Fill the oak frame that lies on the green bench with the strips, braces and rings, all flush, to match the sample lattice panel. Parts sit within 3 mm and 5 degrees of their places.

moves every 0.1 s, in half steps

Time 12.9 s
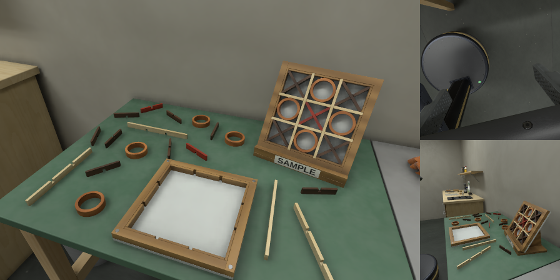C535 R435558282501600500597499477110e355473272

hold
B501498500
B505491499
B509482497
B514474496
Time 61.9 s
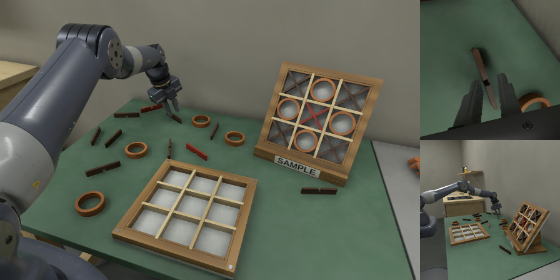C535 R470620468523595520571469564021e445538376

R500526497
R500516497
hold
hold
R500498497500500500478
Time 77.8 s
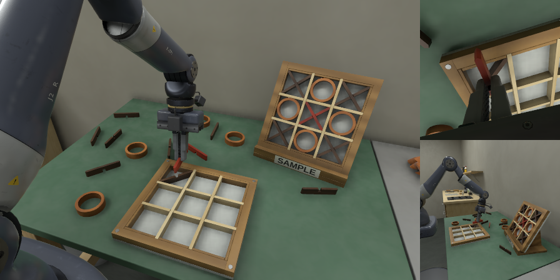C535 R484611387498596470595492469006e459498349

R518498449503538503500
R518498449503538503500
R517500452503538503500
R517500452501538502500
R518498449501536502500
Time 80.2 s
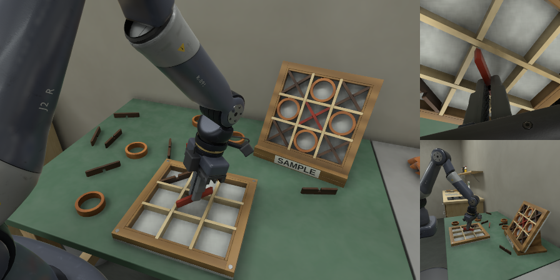C535 R494616358477597489545500411006e473491330

R488514492
R489508493
R493508495498500504500
R496510498496500511500
R499516498493500514500
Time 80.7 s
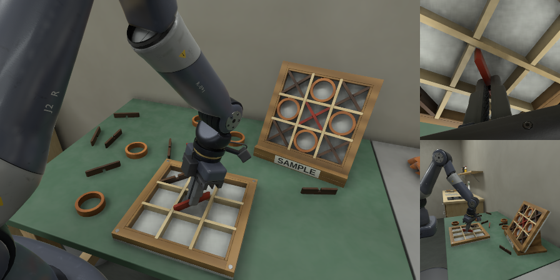C535 R493619357474596487545500411006e474492331

R500518500495500512500
R500516500496500508500
R502512499498500504500
R500506500
hold
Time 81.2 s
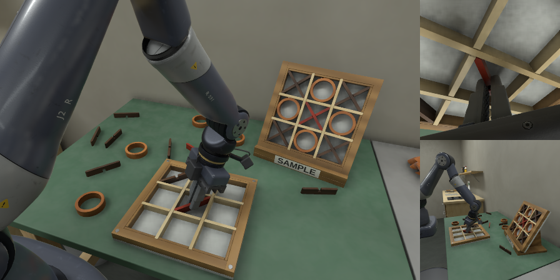C535 R493622358469594485545500411006e478497334

hold
R500500500
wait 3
R499500498500500500515
R499500498500500500506
hold
hold
R500494500
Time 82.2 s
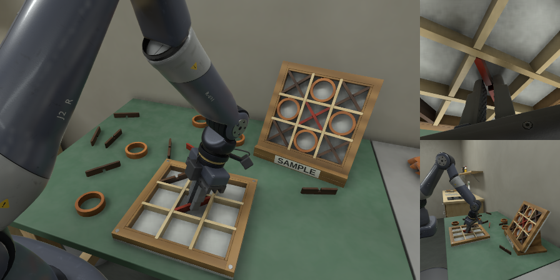C535 R493622358469594485545500411012e478497334

R502482499
R495466504500498500500
R480448517500494497500
R464448535502488496516
R445468556505480493500
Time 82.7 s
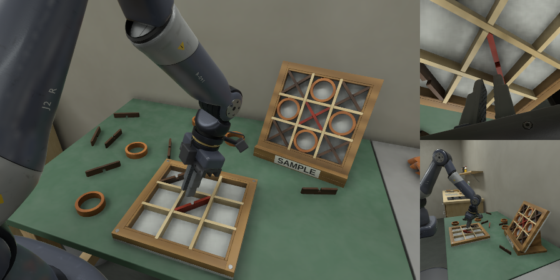C535 R489613362471594484550500413016e471491332

R432488572506476492500
R426498577506476492500
R426500577506474492500
R426502577508474491500
R427500578509474492500
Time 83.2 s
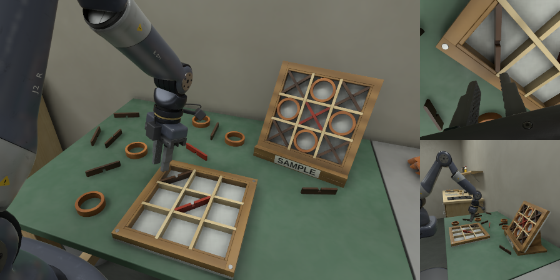C535 R471611381482597483567500426028e456491341

R426500577508474494500
R426502577511476494500
R427500578511476494500
R427500578511474494500
R427500578509474495500
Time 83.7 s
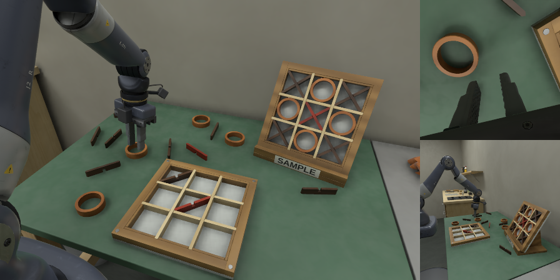C535 R448612405494599489584499447028e442495351

R426500577510476497500
R427502578512476495500
R429506574512476495500
R437510565510478497500
R450510552509482498500
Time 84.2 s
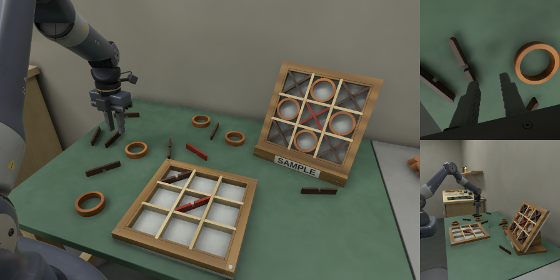C535 R429613426500600497594499467028e431504359

R467510535506488501500
R484506518503494500500
R494502505
hold
R503498497501500502500
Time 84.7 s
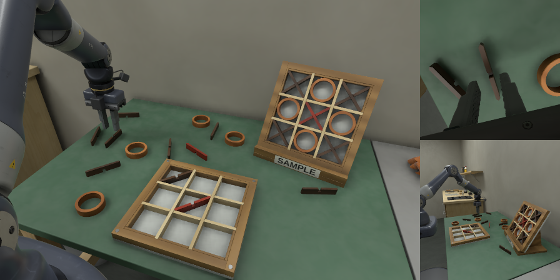C535 R423615431500600499596499473028e428507362

hold
hold
R500498497
hold
hold
R502498496
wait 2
R500512497
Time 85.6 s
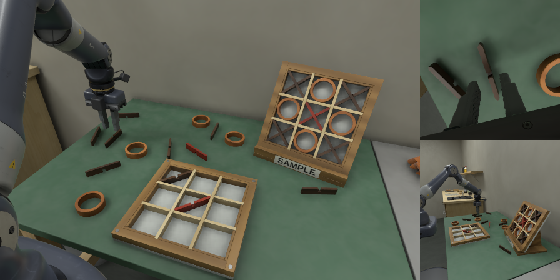C535 R424615431500600500596500473028e428507362

R500528497
R500538497
R500538497
R500528497
R500516497
